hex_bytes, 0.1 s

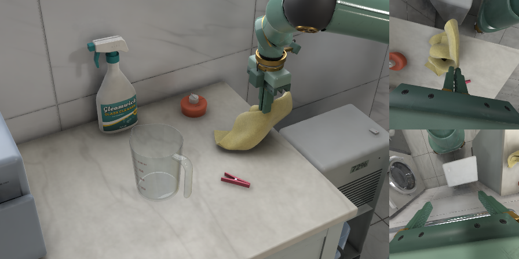R 512 595 1358, 0 100 0, -87 0 -49, 110. L 182 814 1091, 0 100 0, 48 0 -87, 4. Camera 1750, 1 63 78, 100 -1 0

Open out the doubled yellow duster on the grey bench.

80080080080080080000080483281B800800800FFF
